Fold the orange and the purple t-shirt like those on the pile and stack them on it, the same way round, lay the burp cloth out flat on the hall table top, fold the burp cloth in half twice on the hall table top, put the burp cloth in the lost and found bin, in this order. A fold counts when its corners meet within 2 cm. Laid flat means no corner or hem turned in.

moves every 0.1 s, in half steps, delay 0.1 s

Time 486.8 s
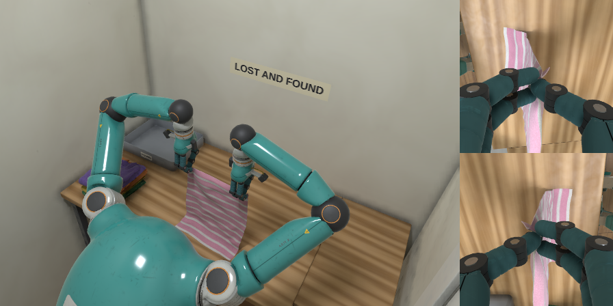C540 R515710447506599508443510418000t500496641i512507644m488507644e564675394 L470709477505599509557490582000t500503641i512495644m488493644e404674507

R523540534498500501500 L525536535495500503500
R523540534498500501500 L525536533m500518491
R525538535497500503500 L523538532498500501500
R523536532497500503500 L523536532498500501500
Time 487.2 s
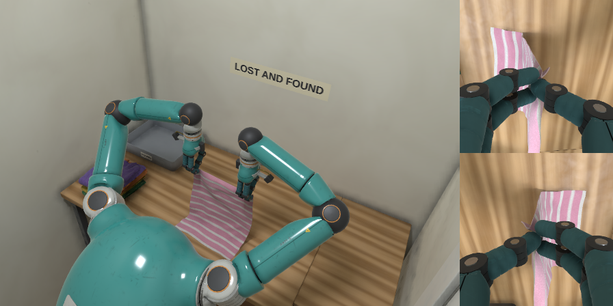C540 R520719454504600506443507418000t500496641i512507644m488507644e566680398 L475718485503600506557493582000t500503641i512495644m488494644e407679510

R523536532496500501500e505518512 L525538533498500501500
R523536532496500501500e501512513 L525538535498500501500
R523536534498500501500e503518515 L523540534498500501500
R521536534498500501500 L525538533498500501500
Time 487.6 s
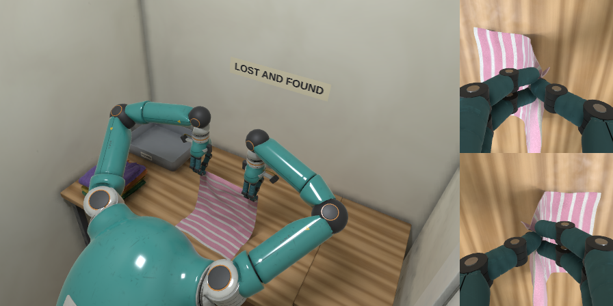C540 R525727462503600502443504418000t500496641i512507644m488507644e567684401 L481726492502600504557496582000t500503641i512495644m488494644e410684513

R523540534498500501500 L525538533497500503500
R523538534498500501500 L523536534495500503500
R521538532498500501500 L521536534e511514505
R521538532498500501500 L521536532498500501500
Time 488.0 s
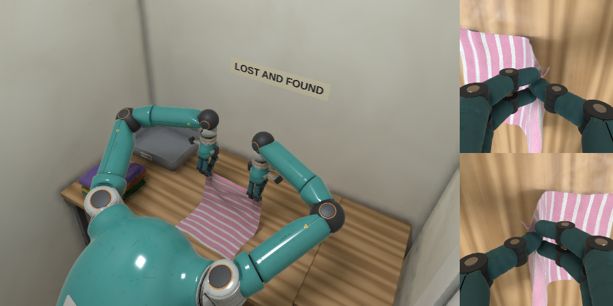C540 R529734468502600500443501418000t500496641i512507644m488507644e567689405 L485733499499600501557500582000t500503641i512495644m488494644e413688514

R521540532497500503500 L523538532498500501500
R523540532 L521542532498500501500
R524538530498500501500 L519542531498500501500
R522540530498500501500e496516516 L521542532498500501500
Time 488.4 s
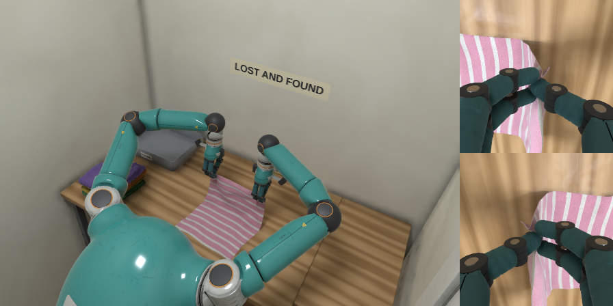C540 R535744476499600497443498418000t500496641i512507644m488507644e567695410 L491743506498600498557503582000t500503641i512495644m488494644e417694516

R522542530498500501500 L521544532498500501500
R522540530498500501500 L521542532498500501500
R521538532498500501500 L521538534498500501500
R521538532498500501500 L521538534498500501500
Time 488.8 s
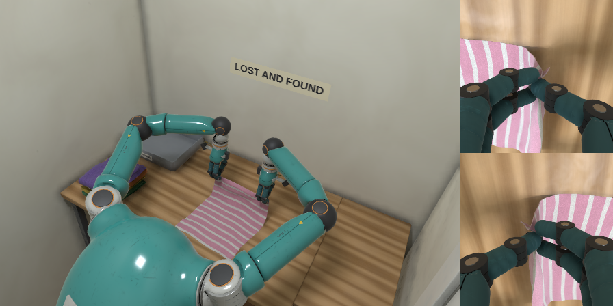C540 R540753482498600495443495418000t500496641i512507644m488507644e565700415 L495752514496600496557506582000t500503641i512495644m488494644e422699516

R523536534498500501500 L521538534498500501500
R523538534498500501500 L521538532498500501500
R523538534498500501500 L524538530498500501500
R519540531 L524540530
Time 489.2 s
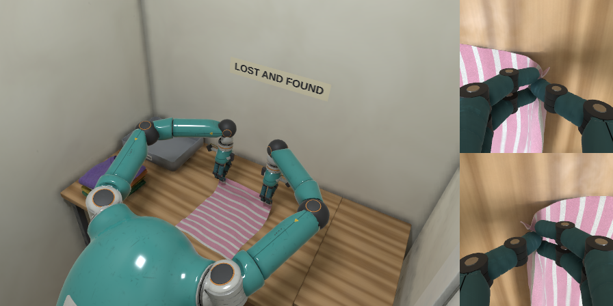C540 R545761490496600492443492418000t500496641i512507644m488507644e562705421 L500761521495600494557508582000t500503641i512495644m488494644e428704516

R518542529 L521542532
R518538527 L518538529
R516532527 L515532524
R514524520502500499500 L512522519502500499500
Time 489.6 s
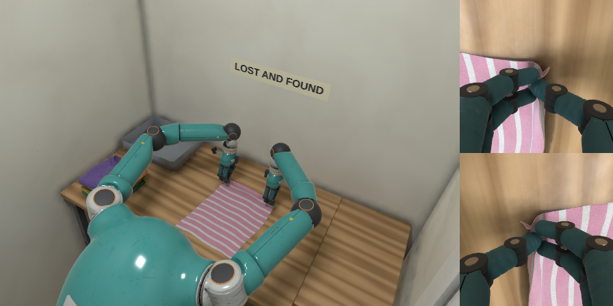C540 R549769496496600492443491418000t500496641i512507644m488507644e559711426 L504769527494600493557509582000t500503641i512495644m488494644e434709515

R509518513 L509516514
R506508508 L504508507
hold
hold
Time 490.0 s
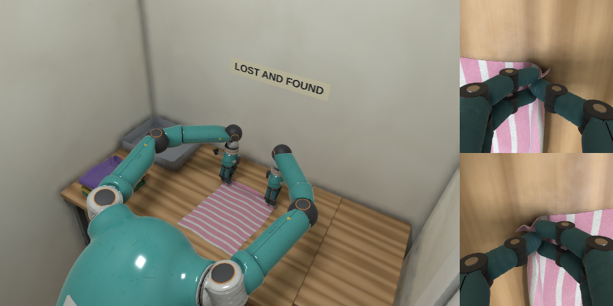C540 R550772498497600493443492418000t500496641i512507644m488507644e558712427 L505771529495600494557508582000t500503641i512495644m488494644e435711514

hold
R499502498504502499500 L500504500502500499500
R499506496505500497500 L498506500505500497500
R499506496505500497500 L496506499505500497500
R500506498505500497500 L496506499505500497500
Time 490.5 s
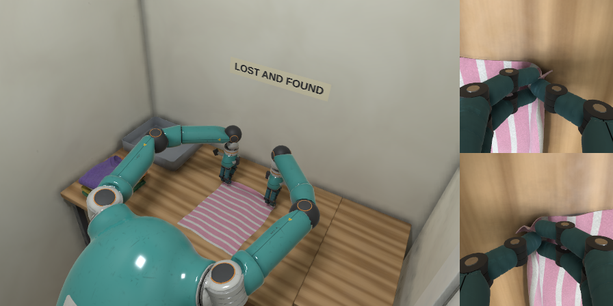C540 R550773497498600496443495418000t500496641i512507644m488507644e560712425 L505772529496600497557505582000t500503641i512495644m488494644e433711515

R500506498505500497500m500482491 L498506500505500497500
R500506498505500497500 L498504500505500497500
hold
hold
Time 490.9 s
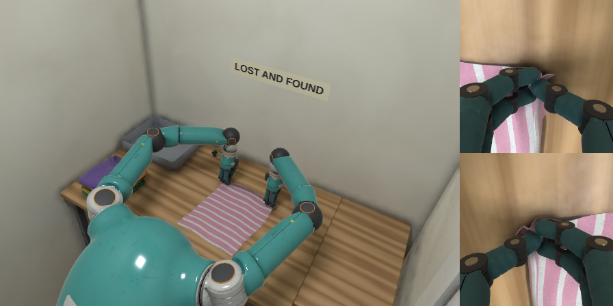C540 R550774497500600500443500418000t500496641i512507644m488507644e561712424 L505773529499600500557501582000t500503641i512495644m488494644e431711516

hold
L500502500
R500504500
L500502500
L500504500
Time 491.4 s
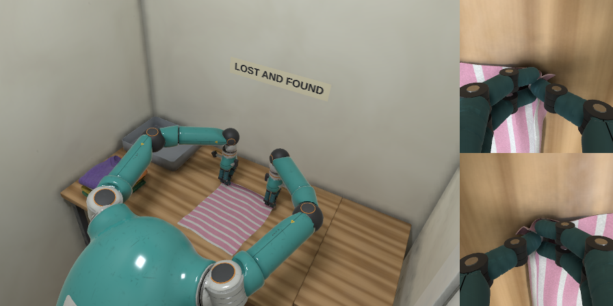C540 R550774497500600500443500418000t500496641i512507644m488507644e561712424 L505773528499600500557501582000t500503641i512495644m488494644e432711516

hold
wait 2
R502500500t500517490i500484492m500484492 L500500502t500482489i500515492m500516492
R503502503t500507497i500492497m500492497 L501500504t500492496i500507497m500508497
R503502503t500493503i500504501m500504501 L503500505t500507502i500495501m500496501
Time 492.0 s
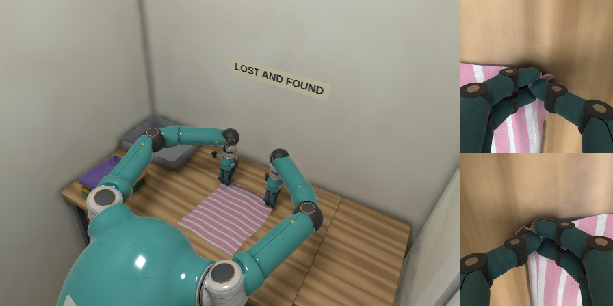C540 R550774497500600500443500418000t500496641i512507644m488507644e561712424 L505774529499600500557501582000t500503641i512495644m488493644e432711516

R505502503t500488504i500508502m500508502 L503502505t500512504i500491502m500492502
R505502503t500485504i500511502m500511502 L503502505t500516504i500487502m500489502
R503502505t500486503 L503504505i500490502m500489502
Rt500487502i500510501m500509501 L503504505t500512502i500490502m500488502
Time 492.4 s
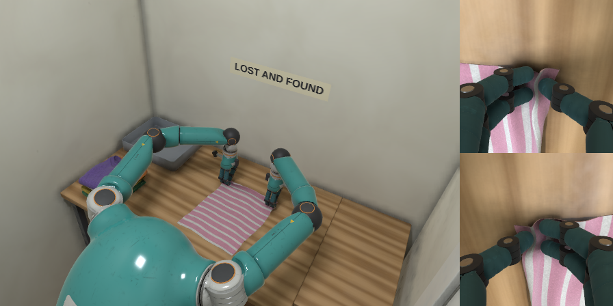C540 R551774498500600500443500418013t500485644i512514646m488515646e561713425 L506773530499600500557501582012t500515645i512485646m488486646e433711515

R503504505t500489502i500508501m500507501 L503506505t500510501i500492501m500490501
R503504505t500489501i500510500m500508500 L503506505t500511501i500491500m500489500
R503504505t500491501m500506500 L503504505i500492500
R503504505t500490500i500509500m500507500 Lt500509500i500491500m500491500
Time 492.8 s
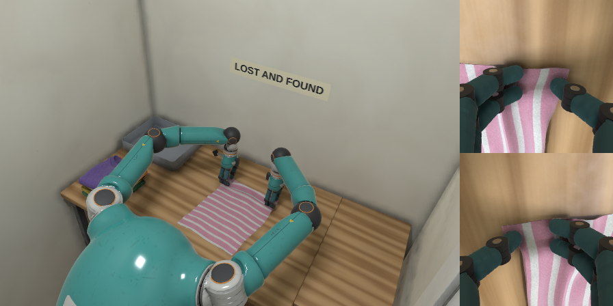C540 R551774499500600500443500418032t500474646i512523646m488523647e560713425 L506773531499600500557501582031t500524645i512477646m488476646e433711515

R502504507m500506500 L503504505
R503502505t500497500i500501500m500502500 Lt500503500i500498500m500497500
Rt500513498i500492499m500492499 Lt500489498i500508499m500508499
R500502502t500524493i500483496m500483496 Lt500476493i500518496m500518496
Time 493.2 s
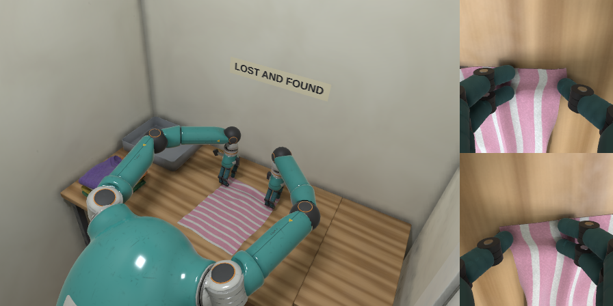C540 R552774500500600499443499418042t500469645i512528646m488527646e560713426 L506773531499600500557501582042t500530645i512471646m488470646e434711515

Rt500532487i500476492m500476492 Lt500468487i500525492m500525492
Rt500522491i500481494 Lt500478491m500519494
Rt500508498i500491498m500491498 Lt500518507i500488504m500490504
Rt500497504i500500502m500499502 Lt500527510i500481506m500483506
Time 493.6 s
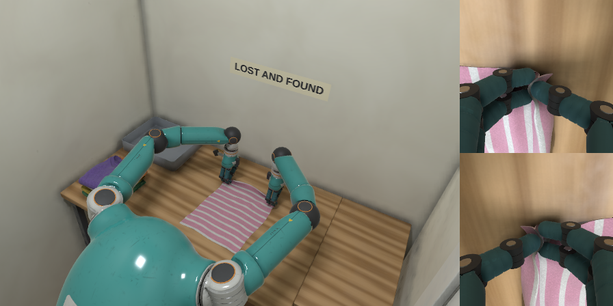C540 R552774500500600499443500418000t500496637i512509641m488508641e560713426 L506774531499600500557501582000t500503637i512491641m488490641e434711515

Rt500494505i500502503m500501503 Lt500526508i500482505m500484505
Rt500494504m500502502 Lt500511502i500492502m500492502
Rt500495503i500503502m500502502 Lt500505501i500497501m500496501
Rt500497502m500502501
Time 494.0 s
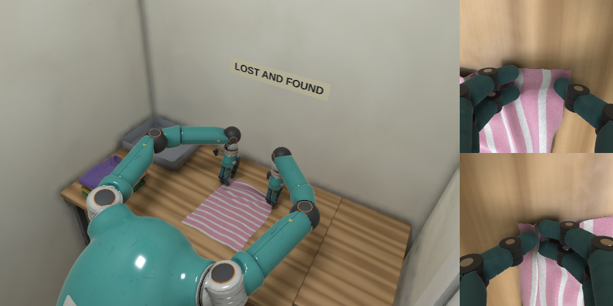C540 R552774500500600499443500418003t500490642i512511644m488509644e560713426 L507773531499600500557501582035t500527645i512474647m488475647e434711515

Rt500497502i500502501m500502501
Rm500502501
Rt500498501i500502501m500502501 Lt500507500i500495500m500493500
R502500500t500494501i500506501m500506501 L501502502m500492500
R504500501t500487501i500512501m500513501 Lt500507500i500494500m500492500
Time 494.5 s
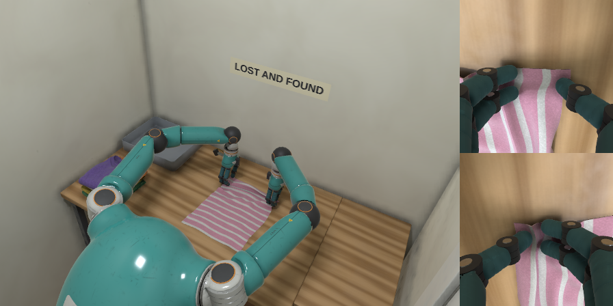C540 R552774500500600500443500418010t500486644i512514646m488513646e560713426 L507773532499600500557501582042t500531646i512472647m488471647e434711515

R501498502t500484501i500515501m500516501
R500498502t500486501 L501500502t500500499i500500499m500499500
R500494502t500491500m500507500 L501496502t500491499i500507499m500507499
R500490502t500497500 L502490500t500496500i500502500m500503500
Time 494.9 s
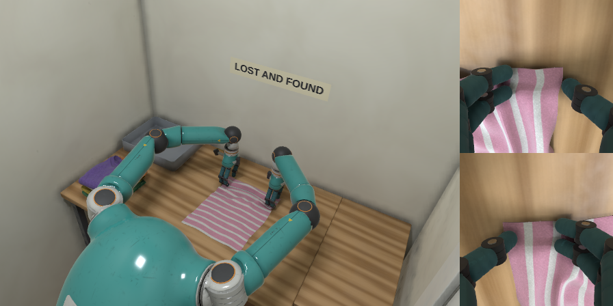C540 R552773500500600499443500418039t500471646i512527647m488527647e559713426 L507773532498600500557501582048t500533645i512470646m488468647e434711515

R500482502 L500482500t500492499i500506499m500507499
R498474500t500501500 L500474500t500501500i500498500m500499500
R497466497 L499468498
R497466497 L499468496t500503501i500497501
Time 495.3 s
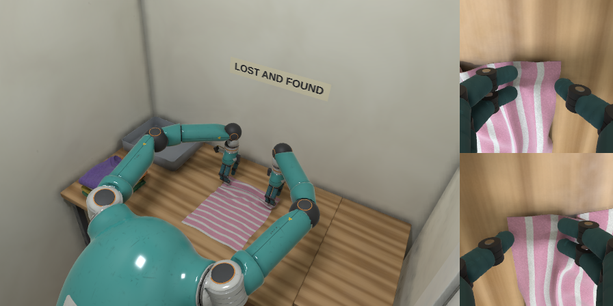C540 R552768500500600499443500418042t500469645i512529647m488529647e559710426 L507768532499600500557501582039t500528645i512472646m488472646e434709514

R499480498 L499478498
hold
hold
R498500500t500501500 L500502498m500500501
R494496492 L494498490
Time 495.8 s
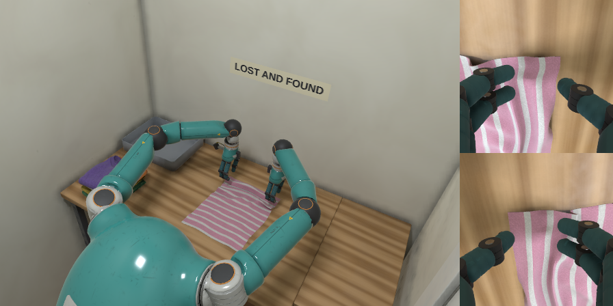C540 R552765500500600499443500418042t500469645i512529647m488529647e559709426 L507765531499600500557501582042t500530646i512471647m488471646e434707514

R490492483i500499500m500499500 L486492482
R482488471t500504499i500496499m500496499 L476486474500500498500t500496499i500503499m500503499
R476486461t500501500i500499500m500499500e521482472 L470484464t500499500i500501500m500501500
R468484453t500504499i500497499m500497499 L466482453t500496499i500504499m500504499
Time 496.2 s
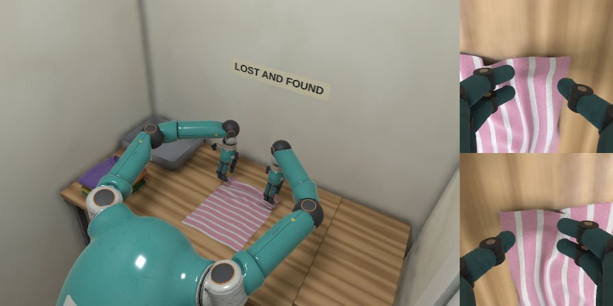C540 R549763495500600500443500418038t500472645i512527646m488527646e563707421 L503763527499600500557500582039t500528645i512472646m488472647e427705516

R464484446t500501500i500499500m500499500 L464482446t500499500i500502500m500502500
R462490446t500505499i500496499m500496499 L463488442t500495499i500504499m500504499
R459490447t500501501i500499501m500499501 L463490440498498500500t500499500i500502500m500501500
R458492445t500505500i500496500m500497500e516486469 L461494439t500496500i500503500m500503500
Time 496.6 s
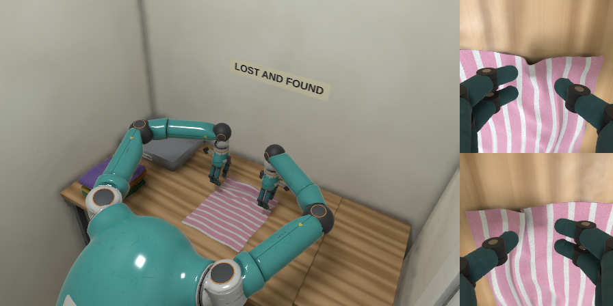C540 R540760484501600500443500418033t500475645i512525646m488524646e568704413 L495759515500600501557500582033t500525645i512475646m488475646e418702518

R458494443t500500501i500500501m500500501 L459498439500500500500t500500501i500501501m500501501
R458500445 L457500438t500497500i500502500m500503500
R457504447i500500501m500499500 L459500439t500501500i500499500m500499500e471486499
R459508447i500499500m500499500 L460504443t500501500i500500501m500501500
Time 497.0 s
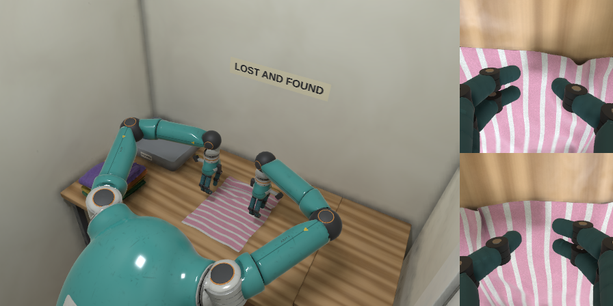C540 R531759471501600500443500418031t500476646i512524647m488524647e570702408 L486759501501600501556499583029t500523645i512477646m488477646e411700518

R460508445t500501500 L460508445t500501500i500499500
R458508445m500499500e506494485 L460512443i500501500
R460510445i500499500e503490486 L461514441
R465512450 L466516446t500497499i500503499m500503499
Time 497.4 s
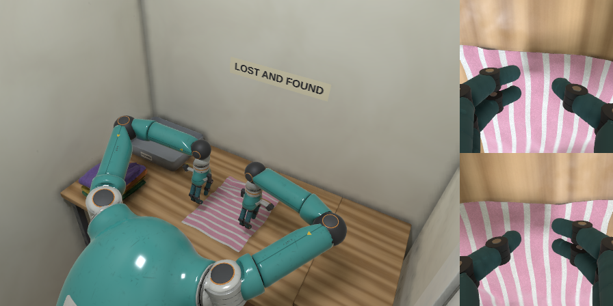C540 R522761459501600500443500418030t500476646i512523647m488523647e572701404 L477761489500600501556499583030t500524645i512477647m488477647e407699518

R469514458 L470514456t500501500i500501500m500501500
R477512468 L477510468t500497499i500503499m500503499
R485508478 L484508480t500493499i500505499m500505499
R492504490 L492506490t500490497i500507498m500507498
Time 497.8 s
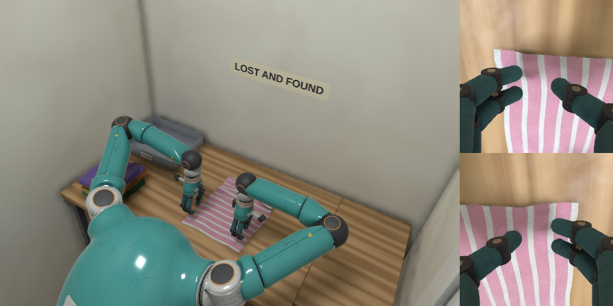C540 R516764451500600500443500418029t500477646i512522647m488523647e572702403 L470764480500600501556499583026t500522644i512479646m488480646e406700518

Lt500502501i500498501m500497501
L500500500t500506502
hold
R500502498
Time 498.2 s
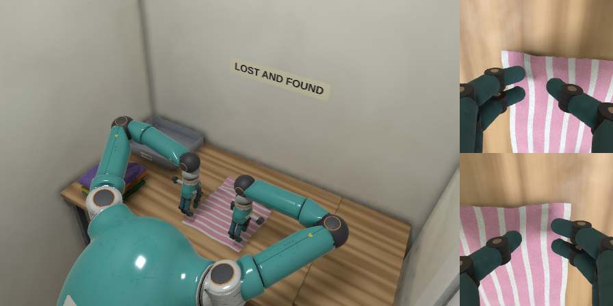C540 R515764450500600500443500418029t500477646i512522647m488523647e572702403 L470764479500600500556500583025t500522645i512479646m488479646e406700518

R500504498 L500504500
R499508498 L499508498
R497514495 L497512495
R495518495 L495516495
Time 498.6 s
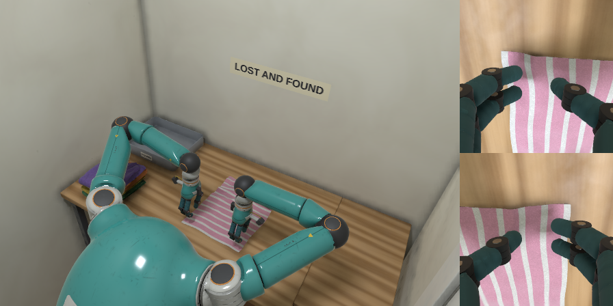C540 R515766450500600500443500418029t500477646i512522647m488523647e573703403 L470765479500600500556500583028t500523645i512478647m488478647e406701518

R495520495 L496522493
R496522493 L496524493e504504501
R496520493 L496522493
R497518495 L497518495
